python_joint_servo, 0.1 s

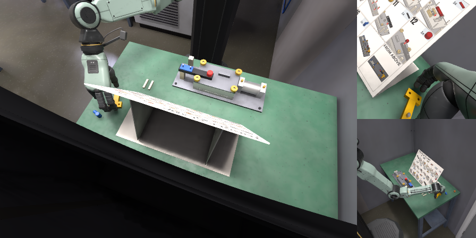R joints 30 27 75 29 -76 -51, 675 -218 854, 2 1 -100, 94 34 2, 85, tips 19 4 149, 31 108 150, 8 108 150, -14 48 79. Torso joints 684. Base. Camera 914 135 1405, -37 -14 -92, -33 94 -1
arm.servo_j([0.525, 0.463, 1.303, 0.507, -1.333, -0.884])
arm.gripper.move(0.085)
arm.move_thumb(0.019, 0.004, 0.149)
arm.move_index(0.031, 0.108, 0.150)
arm.move_middle(0.008, 0.108, 0.150)
arm.move_ring(-0.014, 0.048, 0.079)
torso.move(0.684)
base.move(0.000, 0.000, 0.000)

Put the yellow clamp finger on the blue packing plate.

arm.servo_j([0.524, 0.462, 1.297, 0.508, -1.324, -0.887])
arm.gripper.move(0.079)
arm.move_thumb(0.019, 0.009, 0.149)
arm.move_index(0.031, 0.104, 0.150)
arm.move_middle(0.008, 0.104, 0.149)
arm.move_ring(-0.014, 0.048, 0.078)
